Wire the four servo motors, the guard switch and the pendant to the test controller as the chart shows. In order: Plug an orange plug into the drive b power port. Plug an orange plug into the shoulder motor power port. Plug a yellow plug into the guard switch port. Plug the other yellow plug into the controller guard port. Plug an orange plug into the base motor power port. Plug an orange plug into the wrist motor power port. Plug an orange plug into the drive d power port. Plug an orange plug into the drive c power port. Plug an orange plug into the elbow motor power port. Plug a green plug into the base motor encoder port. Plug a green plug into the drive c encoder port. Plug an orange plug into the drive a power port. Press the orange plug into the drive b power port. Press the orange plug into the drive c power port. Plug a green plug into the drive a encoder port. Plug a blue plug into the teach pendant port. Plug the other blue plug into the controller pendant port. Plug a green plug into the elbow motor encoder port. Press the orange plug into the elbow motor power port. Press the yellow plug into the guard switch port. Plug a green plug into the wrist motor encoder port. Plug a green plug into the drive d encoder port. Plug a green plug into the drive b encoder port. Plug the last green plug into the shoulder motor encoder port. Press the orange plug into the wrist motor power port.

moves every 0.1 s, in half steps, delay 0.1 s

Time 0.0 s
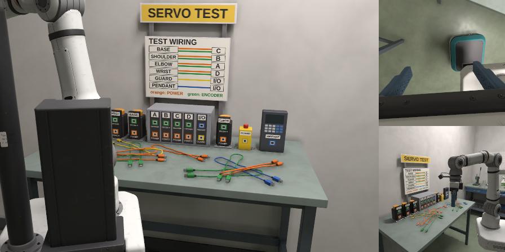C515 R341540515499600501597501524110e421475464

hold
B501500497
B504500488
B509500474
B513500458
R500500504 B517499442
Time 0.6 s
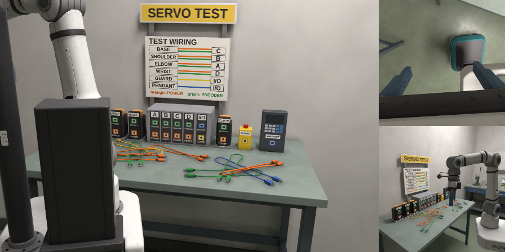C515 R343540521499600501598501520110e422475468

R501500503 B520499426
B523498413
B524499402
R499500497 B527497392
B530495389
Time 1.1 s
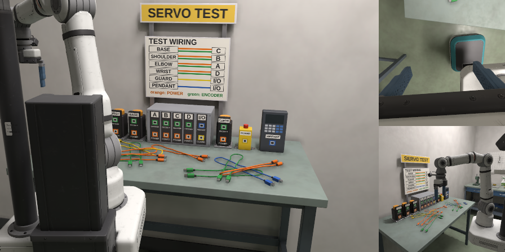C515 R361540552500600501600500499110e427475483

B529497389
B527497389
B528492398
B525493409
B518496414
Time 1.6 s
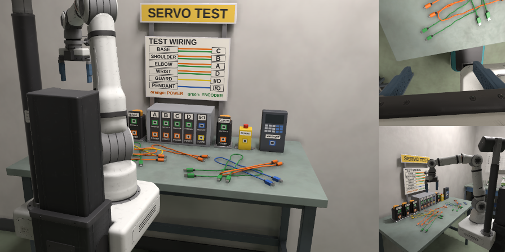C515 R395540585499600501596501471110e436475498

B519490437
B518486457
R508500501 B512489466
B508487478
R495498496
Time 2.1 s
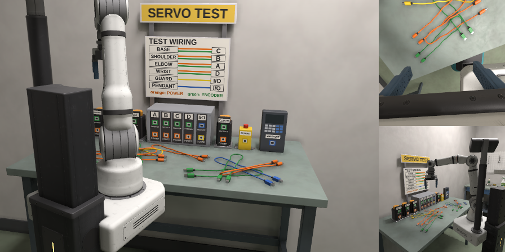C515 R416540599500600501588501453110e443475507

R503498499
hold
hold
hold
hold
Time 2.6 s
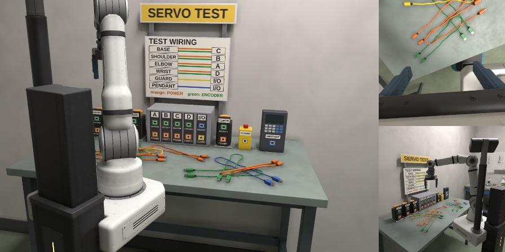C515 R417540599500600501588501453110e443475508

hold
hold
B500500500
R500504500
R499514497e500514500
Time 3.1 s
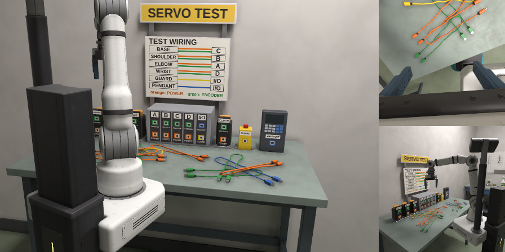C515 R417540598500600501588501453110e443475507

R502528501e500530500
R501544503e500542500
R498550499e500544500
R498552499e499544502
R502546501e500544500
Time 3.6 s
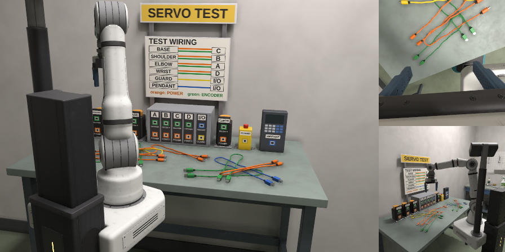C515 R417550598500600501588501453110e443482507

R500542500e500544500
R501544498e500544500
R500544500e500544500
R500544500e500544500
R500542500e500544500
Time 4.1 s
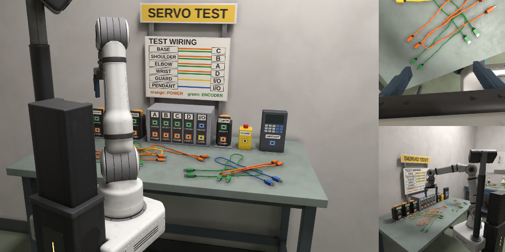C515 R417563599500600501588501453110e443496508

R500542500e500544500
R500540500e500544500
R500536500e500544500
R500524500e501536498
hold
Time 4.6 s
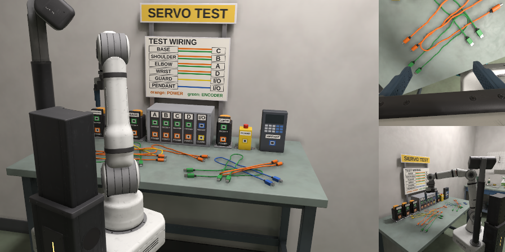C515 R417572599500600501588501453110e443507508

hold
hold
hold
hold
R493514508503488499460
R484530517505472498460
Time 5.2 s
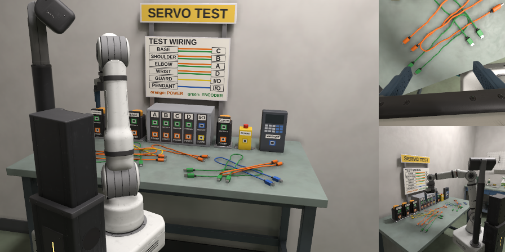C515 R417572599500600501588501453110e443507508

R477544525508456497460
R474548528512444496460
R474550528514434497460
R474550528515428500460
R475548529516426502460
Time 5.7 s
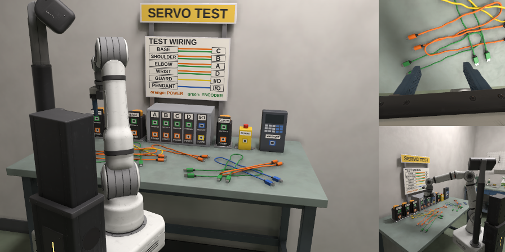C515 R410582605500600510600501492072e441508511

R476546527518424503466
R477546525517424505500
R478546523514424508500
R480546524513426510500
R480544524513426512500
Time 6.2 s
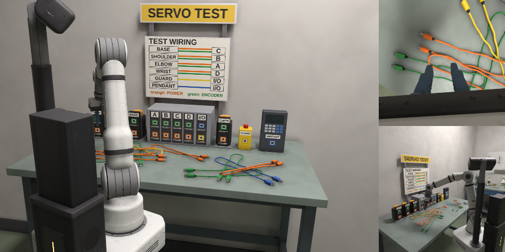C515 R402594612486597519583501556028e440509515

R478546523511426511500
R476546523510426513500
R474550522507426514500
R476554523505428515500
R474556522503436514500
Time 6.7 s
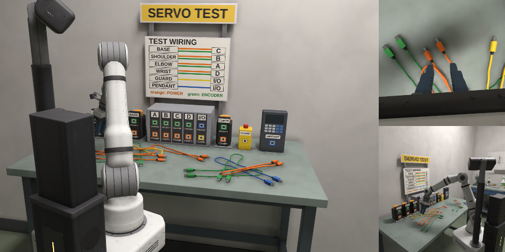C515 R394607616463593509525500597029e438514531

R476556516502446512500
R481550510501464507500
R485542505502482505500
R491524501501494503500
R496508499
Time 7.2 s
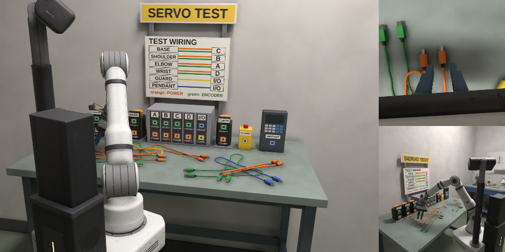C515 R389619619456590496492500600029e436520542

R500500500
hold
R498502499
R487516501500502500500
R476532501
R474536500500502500500
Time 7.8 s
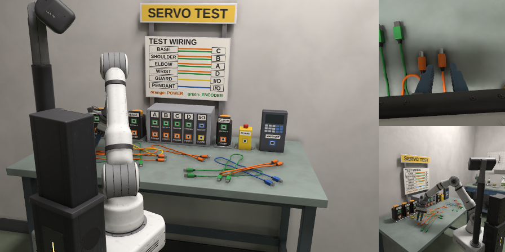C515 R387622619455589497492500600029e435521544

R483532500500502500500
R494522500
R498516499
hold
hold
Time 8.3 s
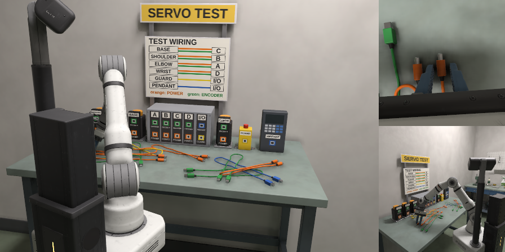C515 R384629619455589497493500600029e433524547

hold
R502500501500500500472
hold
R500500500
hold
hold
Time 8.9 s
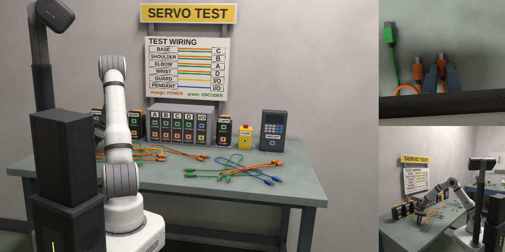C515 R384629619455589497493500600014e433524547

hold
R500496500
R500484500
R500470500
R500454500
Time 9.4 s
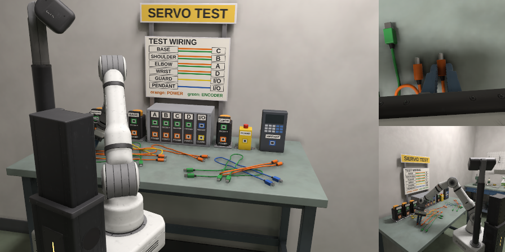C515 R384628619455589497493500600014e433524547

R500444500
R500440500
R500444500
R500454500
R500466500
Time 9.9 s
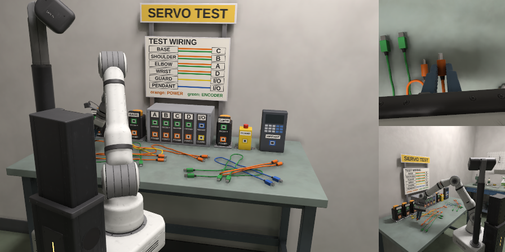C515 R384613619455589497493500600014e435519540

R500482500
hold
hold
hold
R506478500500502500500
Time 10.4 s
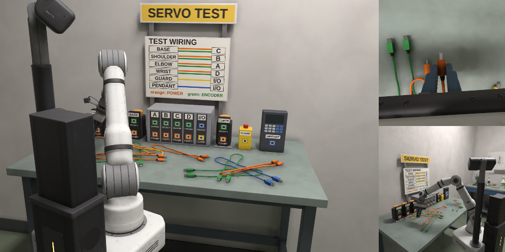C515 R384610619455589497493500600014e435519539

R514456502500506500500
R529430503500516500500
R543416506500526500500
R560406511500536500500
R571408511500542500500
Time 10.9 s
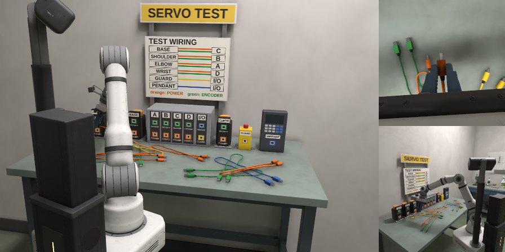C515 R391595620455589503507500600014e438515533

R583418514501548498500
R592428513499552497500
R599442516498556499500
R605458518500558500500
R609478518501562498500
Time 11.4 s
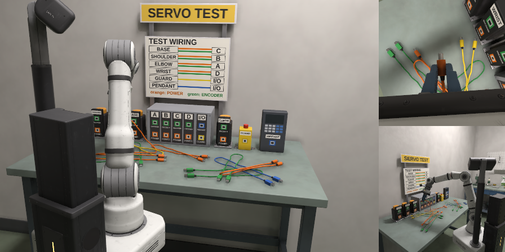C515 R414576625461589522550500587014e445510520

R614496518501562498500
R611520519501562498500
R608540520500562500500
R600558519500562500500
R593570520499560497500
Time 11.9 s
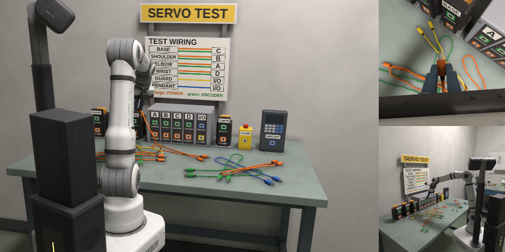C515 R447581632480589540591501542014e450509516

R584582521499556497500
R577588522501554498500
R568596523500550500500
R559596524500544500500
R545592527501534498500
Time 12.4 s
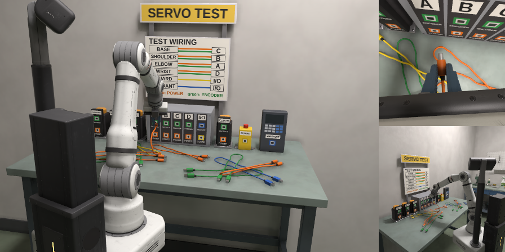C515 R467604638501590544600500497014e454512527

R535580525501526498500
R523564524500516500500
R513546522500508500500
R506524513
R500508504
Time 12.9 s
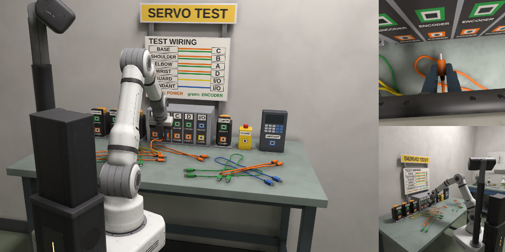C515 R473618643507590544599500484014e455517537

hold
hold
R499498513
R498498525
R499500530
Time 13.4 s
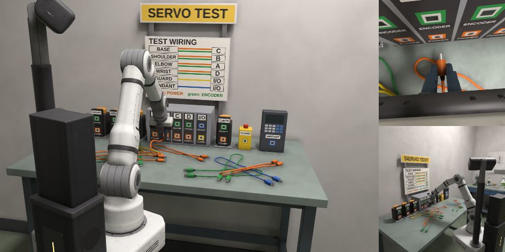C515 R473618645507590544599500484014e456518539

R501500524
R501498518
R502498516
R504500512
R504500512
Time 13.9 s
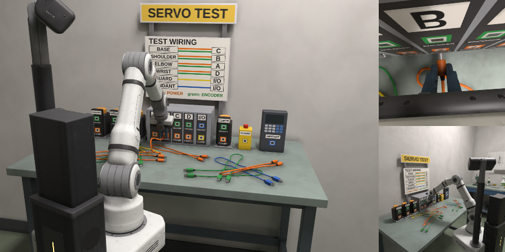C515 R473618651507590544599500484014e456521543

R503500514
R503500519
R504498521
R504498523
R503498519
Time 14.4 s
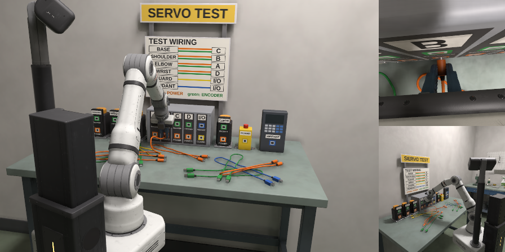C515 R474618654507590543599500484014e457523547

hold
R501498503
R501498498
hold
hold
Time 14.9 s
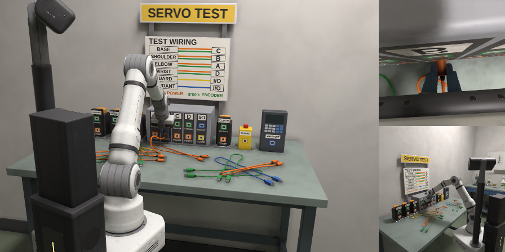C515 R474618654507590544599500484014e457522546

R501496498500500500514
hold
hold
hold
hold
hold
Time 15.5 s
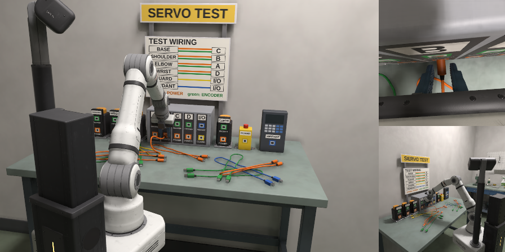C515 R474618654507590544599500484028e457522546

R499498497
R493482486
R483462474500498500500
R458444459500484500500
R432442449500464500500
R408450439500442500500
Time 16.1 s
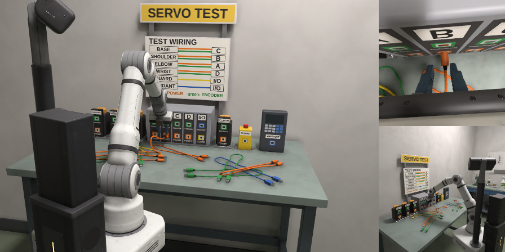C515 R470611649505590544599500488028e455518540

R397462435500428500500
R395476440500420500500
R397488446498416499500
R402494448497416501500
R404498449499416502500
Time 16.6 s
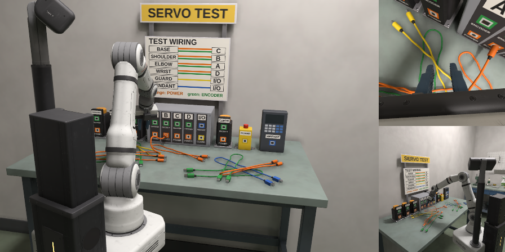C515 R444603634480590539588499548028e450512525

R409502448499414502500
R406510449499414502500
R406516449499416502500
R402520448499416502500
R399528446499416502500
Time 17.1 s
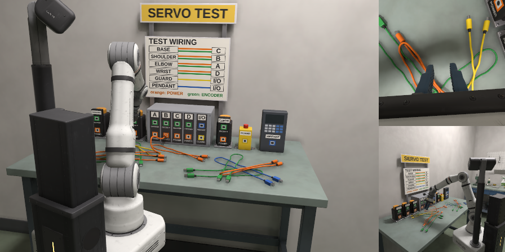C515 R416604618457590512525499597028e446512527

R396540447500420500500
R407548452500434500500
R426552459499452502500
R451550472497470501500
R470544484500486500500
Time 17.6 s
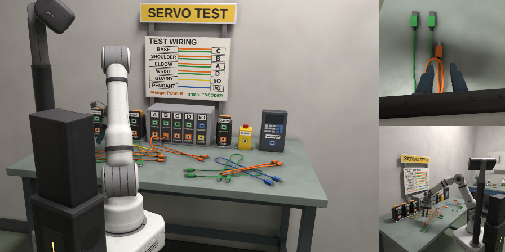C515 R394614605457590488471499596028e439516534

R485526494500496500500
hold
R500500500
hold
hold
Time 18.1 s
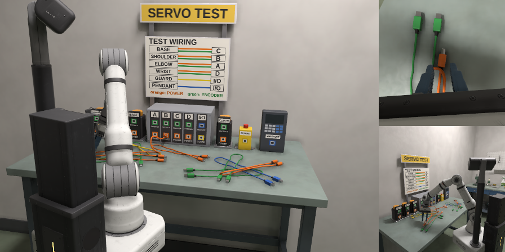C515 R390620603458590484465500594028e436518537

hold
R490514498499518508500
R481528494496534516500
R483532495496534516500
R488526497498522510500
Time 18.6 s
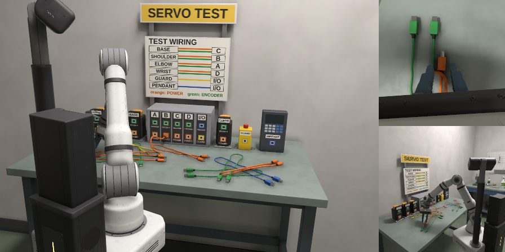C515 R388624603450586489479500598028e437518538

R494520498500512504500
R499514497
hold
hold
hold
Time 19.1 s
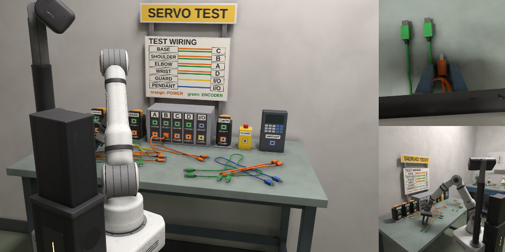C515 R387627602447585493486500599028e437518538

R500500500500500500472
hold
hold
hold
hold
hold
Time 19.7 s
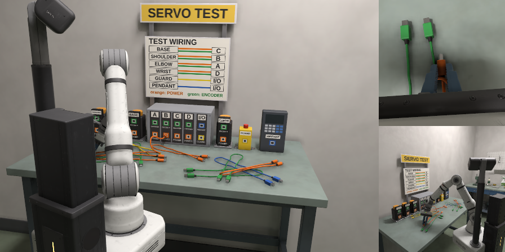C515 R387627602447585493486500599014e437518538

R498492506
R495482513500504500500
R487474527500514500500
R480474544500528500500
R475478557500540500500
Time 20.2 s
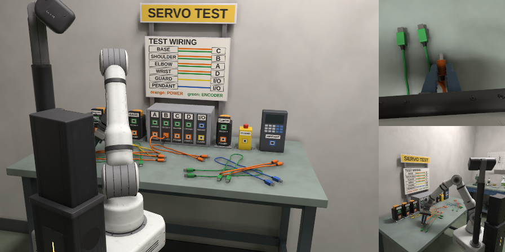C515 R385623608447585498496500600014e436518538

R474482565500550500500
R473484562502550501500
R475488557502540501500
R481490548502528501500
R485492537500516500500
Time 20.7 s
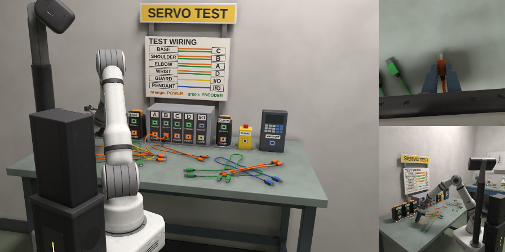C515 R379620623449585517531500595014e434519538

R490494524
hold
hold
hold
hold
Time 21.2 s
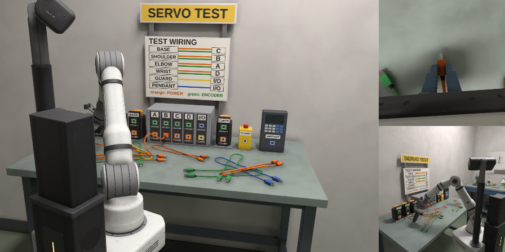C515 R377619627450585519535500594014e432520541

R498484514500508500500
R496472531500518500500
R493470545500538500500
R494478553500556500500
R492484551502564501500
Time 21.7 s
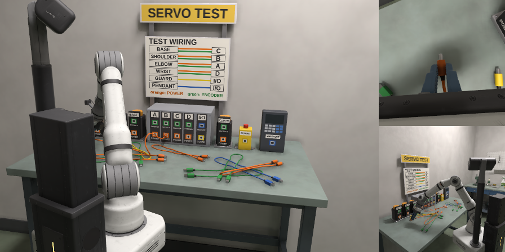C515 R377614636457585530557500582014e431520540

R492488546502562501500
R493492538502558501500
R494494536500554500500
R495496533500552500500
R497496535500554500500
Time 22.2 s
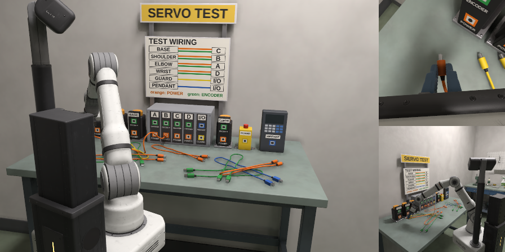C515 R376612646474585547587500549014e426521541

R497500540500558500500
R497502544500562500500
R500510549502564501500
R501516552502560501500
R502522548500542500500
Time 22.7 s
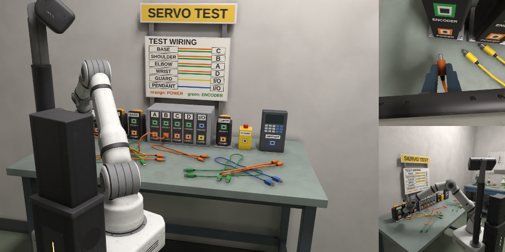C515 R377613658504585553600500494014e416531550

R504524538500522500500
R506514522502510501500
R503504508
R500500500
hold
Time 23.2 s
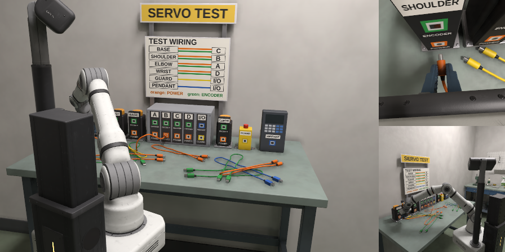C515 R378617663509584553599500483014e413536555

hold
hold
hold
hold
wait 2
R501500509
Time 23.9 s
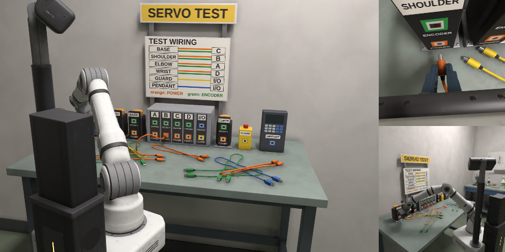C515 R378617663509584553599500483014e413536555

R504498517
R504500521
R504498517
R501500513
R502498512
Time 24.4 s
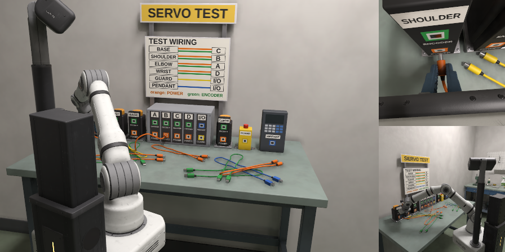C515 R379617667509584553599500483014e413539557

R503498514
R503498519
R502498522
R504498523
R503498519
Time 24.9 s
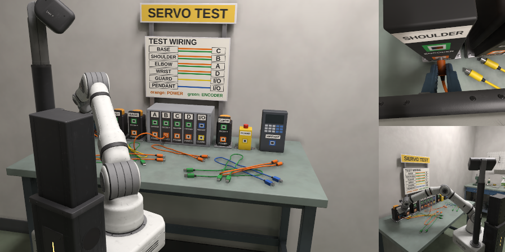C515 R379617670509585552599500483014e413541559

hold
R500498504
R501498498
hold
hold
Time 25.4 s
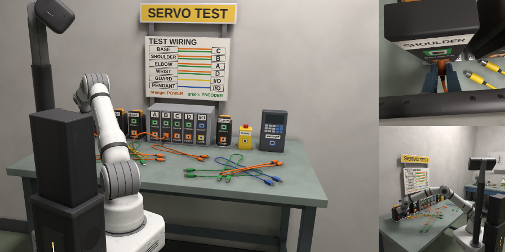C515 R379617672509585553599500483014e413541560

hold
R501498498500500500514
hold
hold
hold
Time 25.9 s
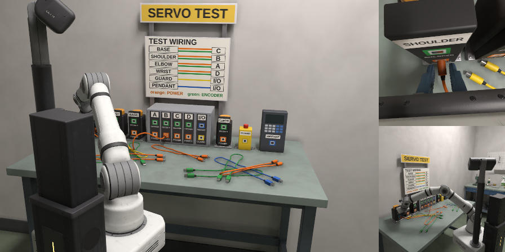C515 R379616671509584553599500483028e413541560

R499498497
R501482487
R503462475501496498500
R520442456502482494500
R538436442506464491500
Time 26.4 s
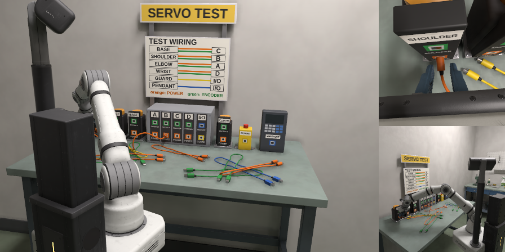C515 R380612668509584553599499486028e414538557

R555440438510446491500
R563454441513436490500
R558470452511438489500
R548478461510446491500
R538484470509454493500
